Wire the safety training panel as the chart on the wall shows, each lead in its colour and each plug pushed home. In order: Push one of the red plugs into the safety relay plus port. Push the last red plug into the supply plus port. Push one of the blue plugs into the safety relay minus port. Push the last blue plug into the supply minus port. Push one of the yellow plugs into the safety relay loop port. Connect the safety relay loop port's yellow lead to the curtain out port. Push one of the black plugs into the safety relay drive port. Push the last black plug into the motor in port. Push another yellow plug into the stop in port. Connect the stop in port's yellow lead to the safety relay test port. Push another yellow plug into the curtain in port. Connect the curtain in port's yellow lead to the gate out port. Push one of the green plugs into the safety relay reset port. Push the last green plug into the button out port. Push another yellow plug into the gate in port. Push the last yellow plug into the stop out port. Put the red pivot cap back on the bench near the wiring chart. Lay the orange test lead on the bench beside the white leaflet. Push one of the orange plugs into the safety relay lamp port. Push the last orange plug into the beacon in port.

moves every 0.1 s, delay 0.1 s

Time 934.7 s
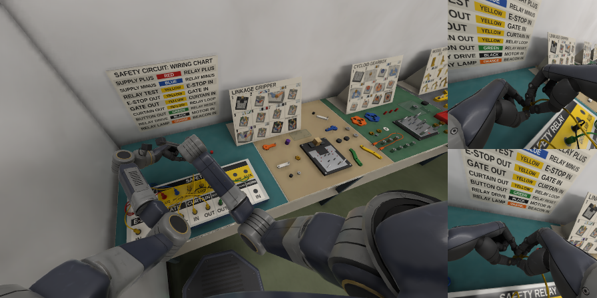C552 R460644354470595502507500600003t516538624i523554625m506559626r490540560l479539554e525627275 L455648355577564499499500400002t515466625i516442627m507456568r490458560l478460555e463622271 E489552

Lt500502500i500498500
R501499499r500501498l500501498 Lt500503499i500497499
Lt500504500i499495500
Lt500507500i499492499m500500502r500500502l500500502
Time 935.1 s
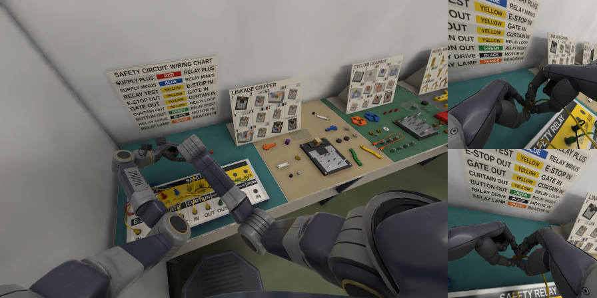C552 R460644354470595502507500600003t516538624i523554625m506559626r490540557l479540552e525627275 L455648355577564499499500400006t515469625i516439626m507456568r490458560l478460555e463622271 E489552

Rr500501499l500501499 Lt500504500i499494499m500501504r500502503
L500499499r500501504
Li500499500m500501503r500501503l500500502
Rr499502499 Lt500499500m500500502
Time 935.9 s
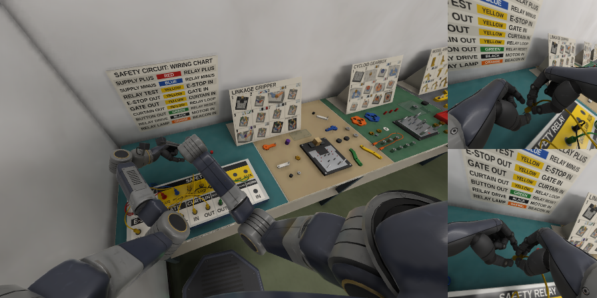C552 R460643354470595502504499600003t516538624i523554625m506559626r490543556l478542551e525627275 L452646355577564499499500400012t515472625i515434626m507457574r490460566l479460558e462621272 E489552

R498493490504485498500 L491479487500495501500l500501501
R497495488504484498500 L496473476500492503500
R496496484504483498500 L498466471500492503500e512507484
R495495482505482498500 L497460472500493502500e510502492
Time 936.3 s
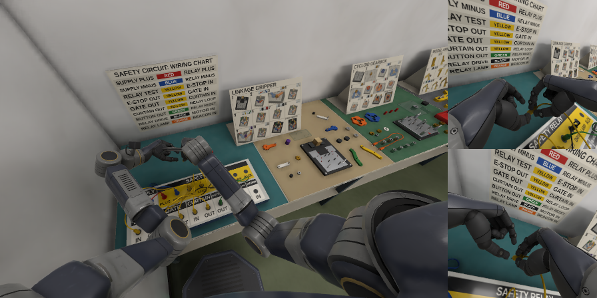C552 R458641348473596501479493598003t516538624i523554625m506559626r490543556l478542551e529629273 L449634347574567507509501400012t515472625i515434626m507457574r490460566l479461559e465624267 E489552

R494497481505482497500 L496457476499494501500
R492498479504483497500 L495455480499495500500
R491498478504483498500 L493453485499496501500
R491498476504483498500 L492451489500495501500
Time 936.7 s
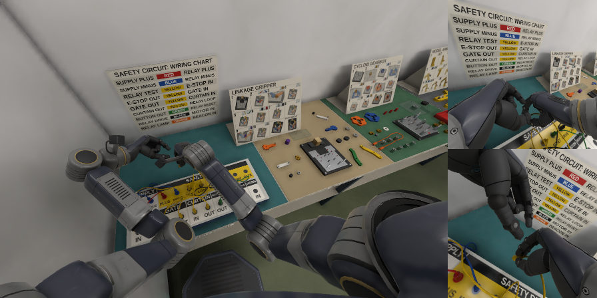C552 R455640341477597501456488589003t516538624i523554625m506559626r490543556l478542551e531630272 L447617339572568513517500401012t515472625i515434626m507457574r490460566l479461559e467623267 E489552

R491498475504483498500 L492450493500495501500
R490499473504483498500 L492450497500496501500e486480531
R491499475504484498500 L492454502500496501500e464492520
R491499477504485498500 L492459504500497501500e448501510
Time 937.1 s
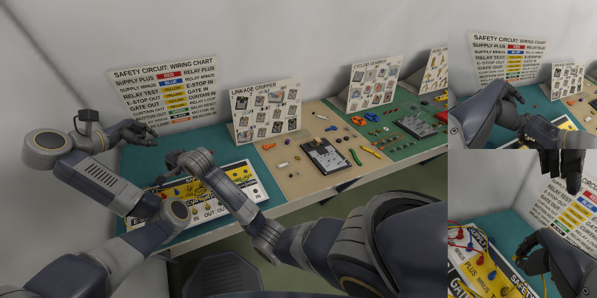C552 R451640330479598502434485574003t516538624i523554625m506559626r490543556l478542551e533631269 L443596337570569518525501403012t515472625i515434626m507457574r490460566l479461559e463616279 E489552

R490500477503485498500 L492460507499497500500e445496511
R490499475504484498500 L492457512500496500500e451485516
R490499473504483497500 L492456517500496500500e461475521
R491500473504483497500 L492457521500497500500e472468523
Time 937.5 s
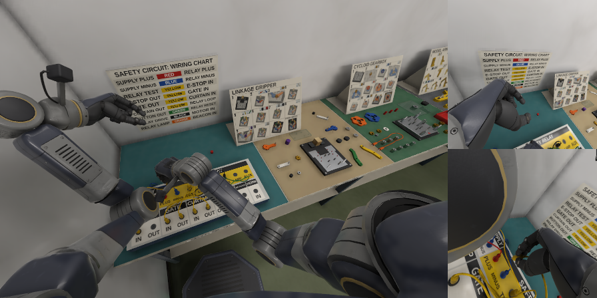C552 R447640320483598504418483555003t516538624i523554625m506559626r490543556l478542551e535632268 L439577342567571522530500405012t515472625i515434626m507457574r490460566l479461559e441612285 E489552

R491500474504483498500 L491459525500497501500e475466520
R491500475504482498500 L491462529e480465518
R491501476504482498500 L491466533e487465517
R492501477504483498500 L492469537
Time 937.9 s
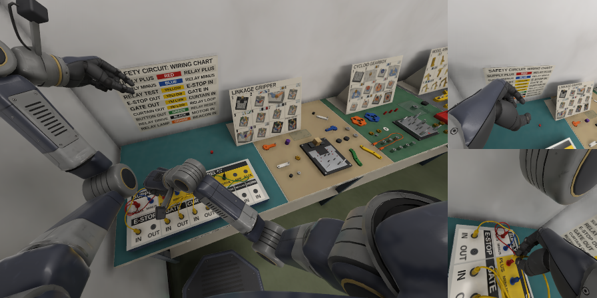C552 R442640308485599506406484529003t516538624i523554625m506559626r490543556l478542551e535632268 L434560355566571523533499406012t515472625i515434626m507457574r490460566l479461559e429597295 E489552

R493501478504483498500 L493473539
R493501479504483498500 L493478541
R494501480505483497500 L494485540
R494502482505482497500 L496492535
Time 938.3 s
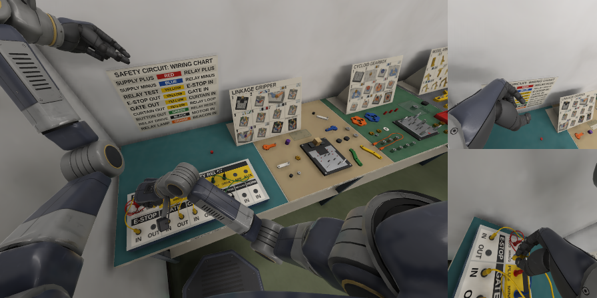C552 R438641298488599510401488499003t516538624i523554625m506559626r490543556l478542551e533631270 L430548375566571522533499406012t515472625i515434626m507457574r490460566l479461559e425577302 E489552

R495503484504482498500 L498497524
R496503485504483498500 L501500510
R496503487504483498500 L502500502
R497504488504483498500 L502500499501500500500
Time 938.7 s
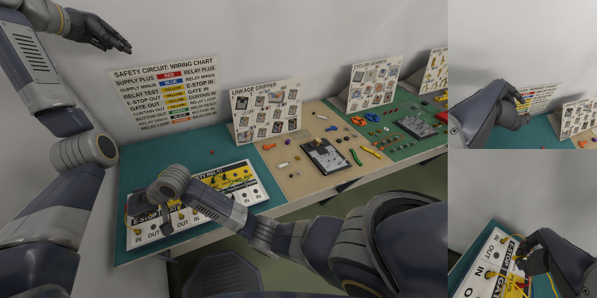C552 R436643292488598513405492471003t516538624i523554625m506559626r490543556l478542551e530629273 L429548381566571523533500406012t515472625i515434626m507457574r490460566l479461559e425573302 E489552

R498505490504483497500
R498506491504483497500
R498510492504485498500 L502499499
R499517493502489499500
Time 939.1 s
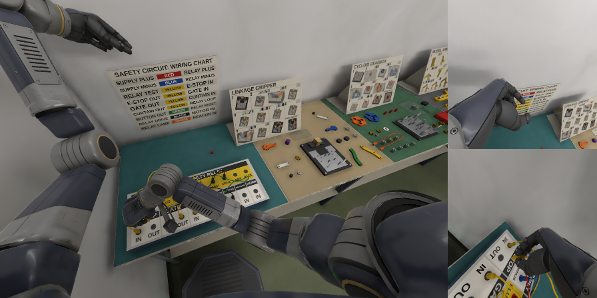C552 R434645288489598516413498450003t516538624i523554625m506559626r490543556l478542551e528628275 L429548382566571523533500406012t515472625i515434626m507457574r490460566l479461559e425574302 E489552

R500519495501494500500
R501518497
R501514498
hold
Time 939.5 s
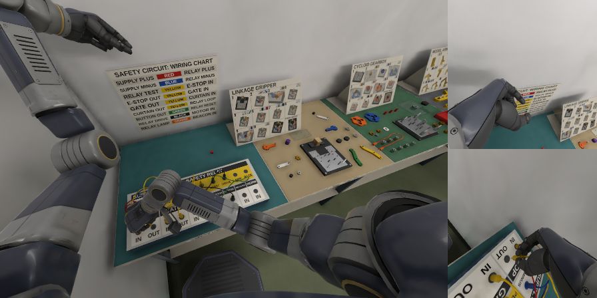C552 R434654287488598516418500443003t516538624i523554625m506559626r490543556l478542551e528628275 L429548381566571523533500406012t515472625i515434626m507457574r490460566l479461559e425574302 E489552

hold
hold
hold
R502499500
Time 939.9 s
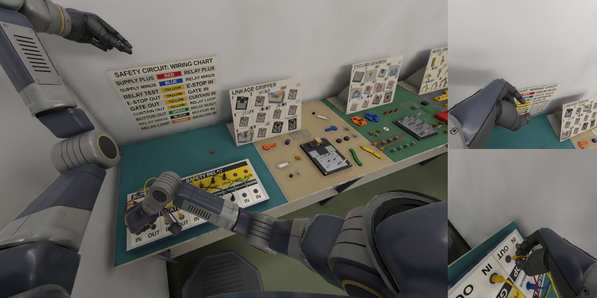C552 R434654287488598517418499443003t516538624i523554625m506559626r490543556l478542551e529629274 L429548381566571523533500406012t515472625i515434626m507457574r490460566l479461559e425574302 E489552

hold
L503499499
hold
hold
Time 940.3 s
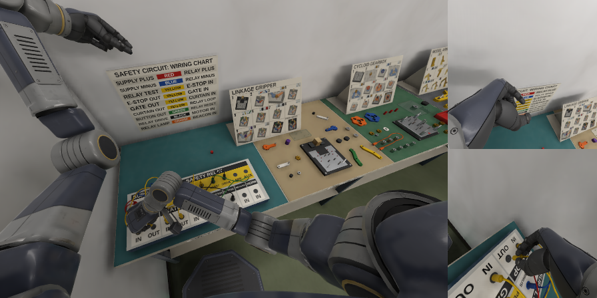C552 R434654287488598517418499443003t516538624i523554625m506559626r490543556l478542551e529629274 L429548382566571523533500406012t515472625i515434626m507457574r490460566l479461559e425574302 E489552

hold
L501499498
R503501499501500501500
R505504498501500503500
R505505497501500504500 L502499499
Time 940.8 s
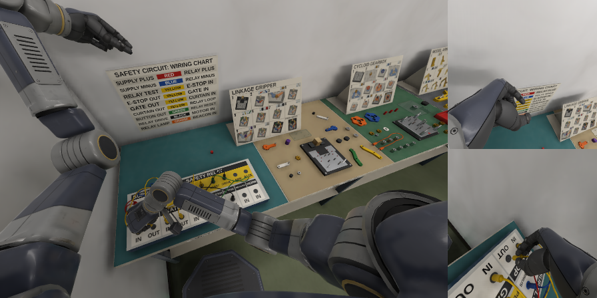C552 R434655287487598517418499443003t516538624i523554625m506559626r490543556l478542551e530629274 L429548381566571523533500406012t515472625i515434626m507457574r490460566l479461559e425574302 E489552

R502504499
R499503500
R497502501
R498503500
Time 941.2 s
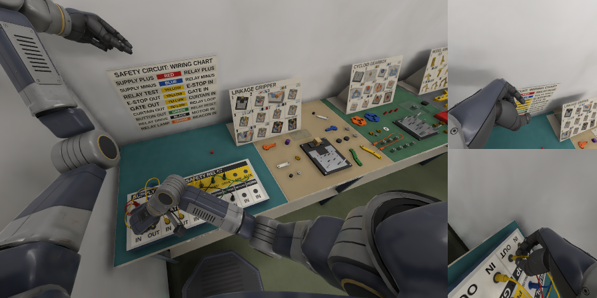C552 R435657287484597518418497443003t516538624i523554625m506559626r490543556l478542551e532630272 L429548382566571523533500406012t515472625i515434626m507457574r490460566l479461559e425574303 E489552

hold
R502502499
R503503498
Rt501513496i499495499m499491497
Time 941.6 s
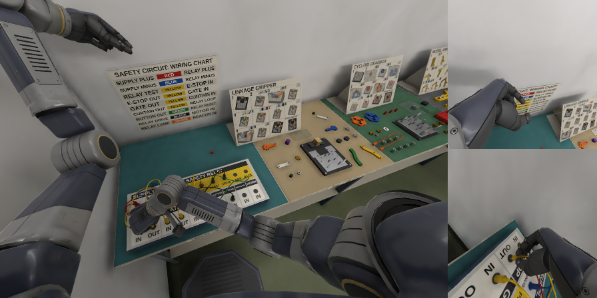C552 R434658287484597518418497443003t515538624i523553624m507559626r490543556l478542551e532630272 L429548382566571523533500406012t515472625i515434626m507457574r490460566l479461559e425574303 E489552

R502502499t501514495i499494498m499491496
Rt501516494m499490495
hold
hold
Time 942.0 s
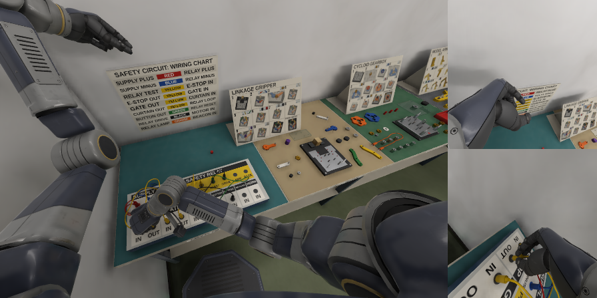C552 R434658287484597518418497443002t515538624i523552625m506558626r490543556l478542551e532630272 L429548382566571523533500406012t515472625i515434626m507457574r490460566l479461559e425574303 E489552

hold
hold
hold
hold
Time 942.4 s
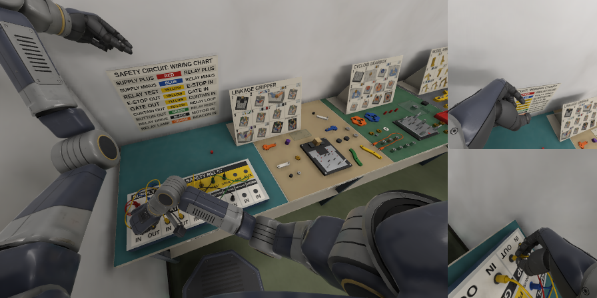C552 R434658287484597518418497443001t515539623i523552624m505559625r490543556l478542551e532630272 L429548382566571523533500406012t515472625i515434626m507457574r490460566l479461559e425574303 E489552

R501503499
R502505499t502513495m500490496
R502507499
R502507499t501512496i499496498m500491496
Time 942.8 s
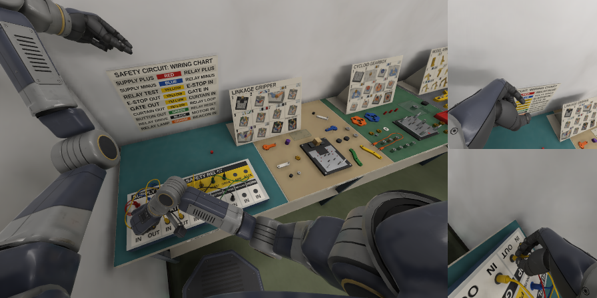C552 R434659287484597518418497443001t515539623i523552624m505559626r490543556l478542551e532630272 L429548382566571523533500406012t515472625i515434626m507457574r490460566l479461559e425574303 E489552

R502507499
Rt501509497i499498499m500493497
R501502499t500503499i500499500m500498499
R501498500t500499500i500501500m500501500
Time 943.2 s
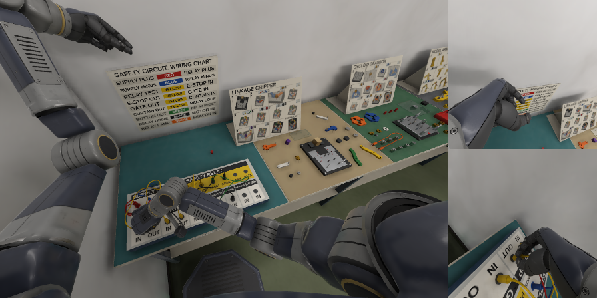C552 R434659287484597518418497443002t515539623i523552624m505559625r490543556l478542551e532630272 L429548382566571523533500406012t515472625i515434626m507457574r490460566l479461559e425574303 E489552

R500494500t500498500i500502500m500502500
R499491501t500497500i500504500m500503500
R500492500
Rm500501500
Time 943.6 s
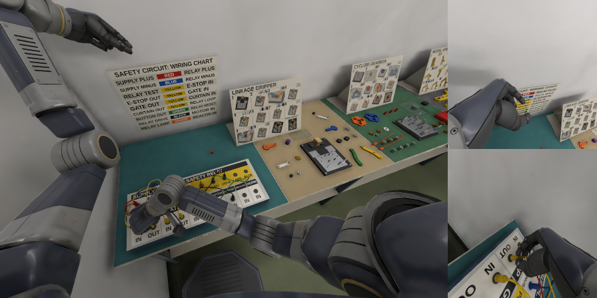C552 R434657287484597518418497443008t515536624i524555624m505562626r490543556l478542551e531630272 L429548382566571523533500406012t515472625i515434626m507457574r490460566l479461559e425574302 E489552

Rt500499500i500504501m500499500r500499502l500499501
R501500499t500502501i500499501m501495500r500497510l501498509
Rt500503501i500498501m501495500l501498509
Ri500496500m501494499r500499507
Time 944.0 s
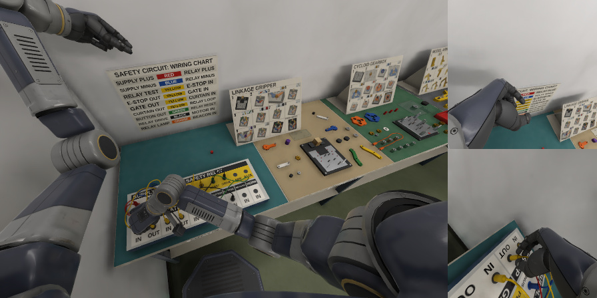C552 R434657287484597518418497443008t515536624i524557625m506560626r490540562l479539556e531630272 L429548382566571523533500406012t515472625i515434626m507457574r490460566l479461559e425574303 E489552

Rt500505500i500495500m500494500
Rt500505500i500495500m500495500
Rt500502500i500499500m500499500
Rt501506497i499499498m500497497r500500499l500500499
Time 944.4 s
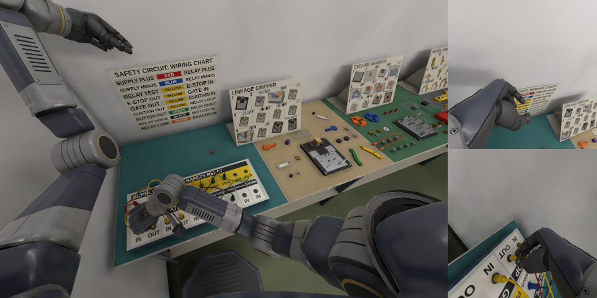C552 R434657287484597518418497443000t515539625i524552626m506555626r490540566l479539560e531630272 L429548382566571523533500406012t515472625i515434626m507457574r490460566l479461559e425574303 E489552

Rt501511495i499497498m499495496r500500497l500500497
Rt501513495i499496498m499493496l501500497
R501501499t501513496i499494499m499492497r500500497
R502503499i498494498r500500497l501501498
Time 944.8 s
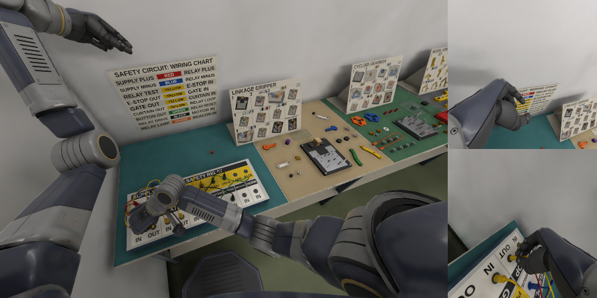C552 R434657287484597518418497443000t516542623i524552625m506556625r490540563l479539557e531630272 L429548382566571523533500406012t515472625i515434626m507457574r490460566l479461559e425574303 E489552

R503506499l500500498
R503510499r500500497l500500498
R503514499r500501497l500500498
R504517499
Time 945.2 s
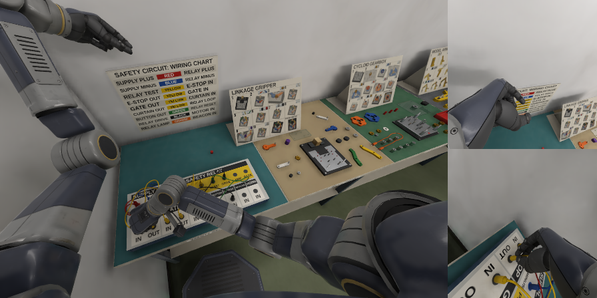C552 R434658287482597518418495443000t516543624i524552625m505555626r490540559l479540554e532630272 L429548382566571523533500406012t515472625i515434626m507457574r490460566l479461559e425574303 E489552

R504519499r500501498l500501498
R504520498
R503516498t500506498i499496499m501495498r500501498l500501498
R503515498t500505498i499497499m501496498r500502500l500501500
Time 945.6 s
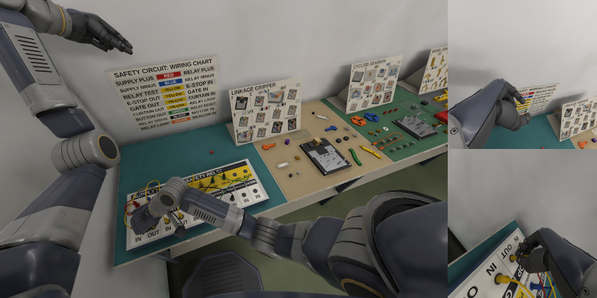C552 R434659287481597518418495444000t515543624i524552625m505555626r490541558l478541552e532631272 L429548382566571523533500406012t515472625i515434626m507457574r490460566l479461559e425574303 E489552

hold
R503515498r500500502l501499502
hold
hold
hold
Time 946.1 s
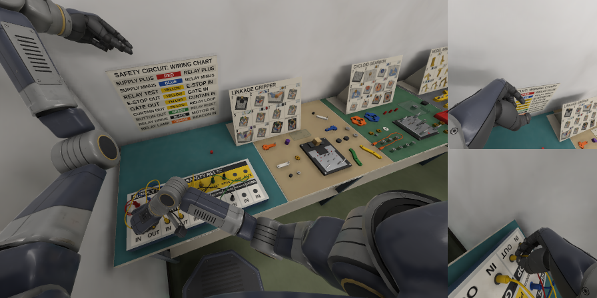C552 R434659287482597518418495444000t515542623i524552625m505555625r490542559l479540553e532631272 L429548382566571523533500406012t515472625i515434626m507457574r490460566l479461559e425574303 E489552

R501507499t500503499i499498499m500498498r500500501l500500501
R500500500t500496500i500505500m501503499r500500502l500500503
R500498500t500488501i501512501m501509500l500499504
R500498500t500493501i500506501m501503500r500497504l500500503
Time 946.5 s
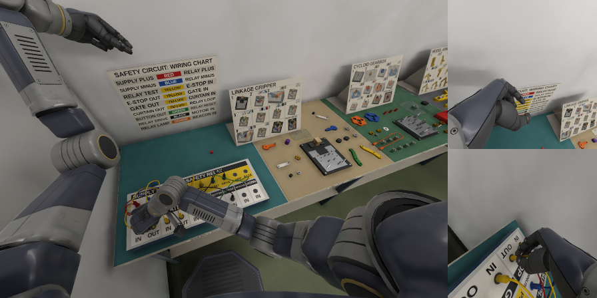C552 R434658287484597518418497443000t515540623i524554625m506557625r490542560l479540556e532630272 L429548382566571523533500406012t515472625i515434626m507457574r490460566l479461559e425574303 E489552

R501495499t500488501i501513501m500510501r500498504l500500502
R501492498t500496500i499503500m500503500l500500502
R501488499t500489500i499510499m500511500r500500502
R501484499t500498500i499501500m500502500r500501501
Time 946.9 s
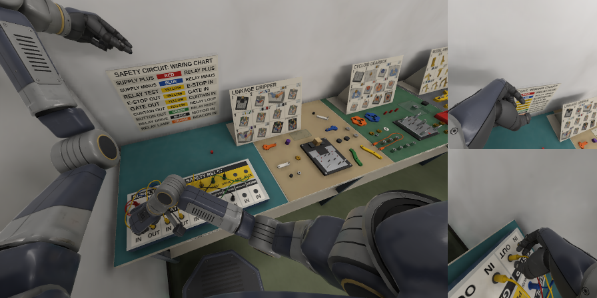C552 R434656287484597518418497443021t515529624i524566626m506565625r490539565l478540559e531630273 L429548381566571523533500406012t515472625i515434626m507457574r490460566l479461559e425574303 E489552

R501480500t500491500i500509500m500509500r500501501
R501476500t500492500i500507500m500507500
R501472499
R501470499
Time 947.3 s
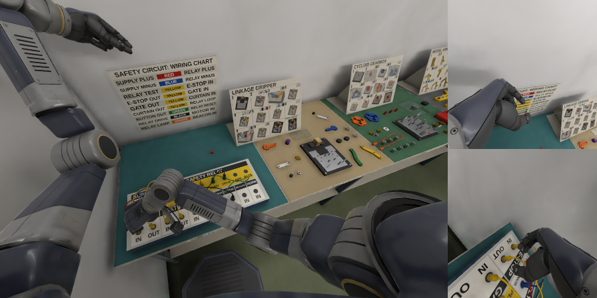C552 R434647287484597518418497443040t515520624i523574626m506575626r490540566l478539559e528628275 L429548382566571523533500406012t515472625i515434626m507457574r490460566l479461559e425574302 E489552

R501469499
R503471500500501500500t500506500i500496500m500495500 L502500498500499500500t500502500i500498500
R510481504498507499500i500495500 L501503497498493501500
R519492509496513499500i500495500m500495500 L501508494497487503500
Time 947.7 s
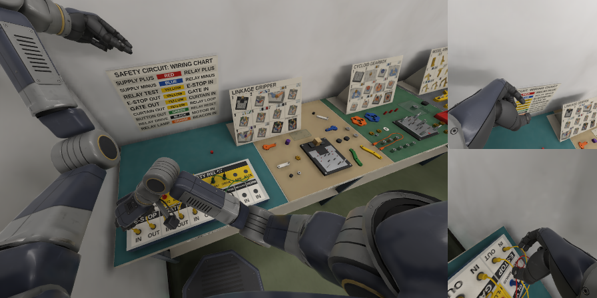C552 R435634287484597518417497445038t515520624i523574625m506574626r490540566l478539559e525626278 L429548381566571524535500406013t515473625i515433626m507457574r490460566l479461559e426575302 E489552

R531496515496514499500t500504500i500495500m500494500 L500518490496484504500
R540494520496512499500t500504500i500495500 L498528486496483503500
R544494522497510499500t500504499i500498499m500498499 L495536483496484503500
R544495523498509498500t500502500i500498500m500499500 L493542482496486503500
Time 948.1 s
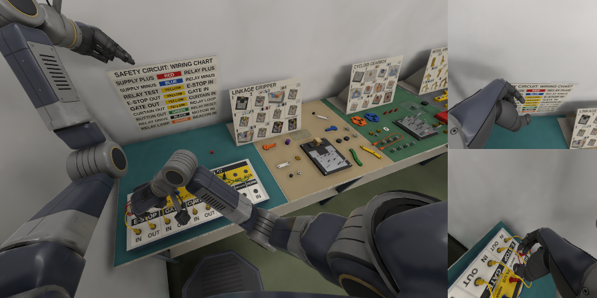C552 R447632294488598515408495461028t515525624i523568625m506568626r490540566l478539559e531629276 L428556378556575534555497416014t515474625i515432626m507457574r490460566l479461559e428584301 E489552

R544495523498508498500t500503499i500498499m500497499 L493544481496488503500
R544494523498507499500t500507499i500496500m500495499r500500498l501500498 L493544480497489503500
R544494522498506499500t500501500i501500500m500499500r499500500l501500500 L493544480497490502500
R545494522498506499500t500498501i500501501m500502501r500500501 L493544481497490502500
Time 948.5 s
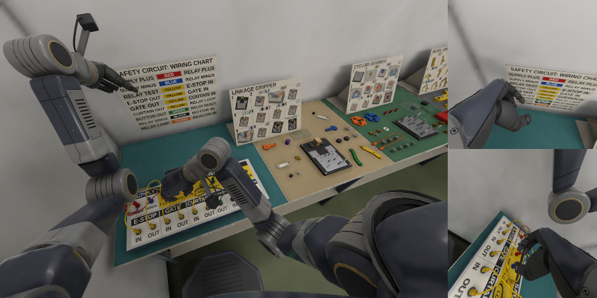C552 R466629304491599513404495474020t515530624i523565625m506564625r490540565l478539559e539631273 L424576370545579541571496429015t515474625i515432626m507457574r490460566l479461559e430602292 E489552

R545494523498506499500 L492544481497490502500
R544494523498506499500 L492544481497491502500
R544494523498506499500e502499507 L492544482497491502500
R544494523498506498500 L493544481497490502500
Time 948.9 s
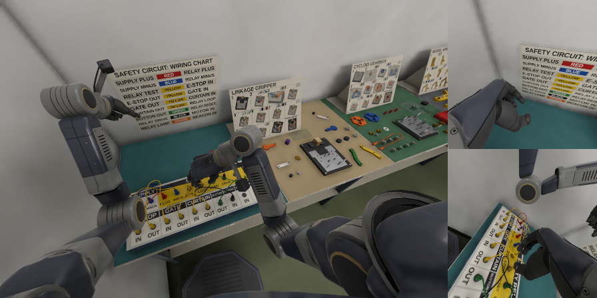C552 R486627315493599510402495483023t515528624i523566626m506566625r490540566l479539559e543632273 L419596362537582543580495441015t515474625i515432626m507457574r490460566l479461559e433616279 E489552

R543494522498507498500e510496514 L493543481497489502500
R543495522498507499500e525495516 L493542482497489503500
R543495522498507499500e534494517 L494542482497489503500
R544495522498508499500e535492516 L494543482496487503500
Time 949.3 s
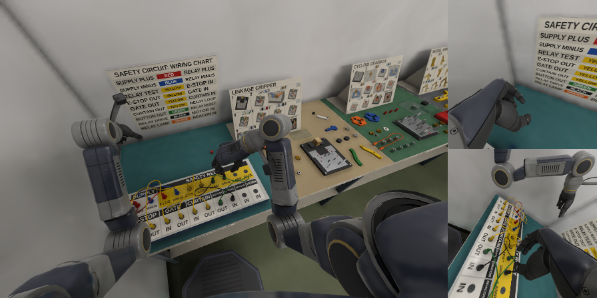C552 R506624325495600508400496494023t515528624i523566626m506566625r490540566l479539559e548630278 L415616354527585545589496455015t515474625i515432626m507457574r490460566l479461559e438627265 E489552

R543495522497509499500e532491514 L494539484496485503500
R539496520497511499500e527491511 L495534486496484503500
R530497516497513498500e521493506 L497525490496484503500
R522499511496514498500e516495503 L498515494496484503500
